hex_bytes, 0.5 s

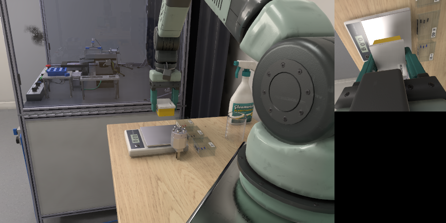R 2 323 856, 0 100 -1, 97 0 25, 60. Camera 465, 1 37 93, 100 -4 0

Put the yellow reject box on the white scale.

8367F2ACC80080080063A
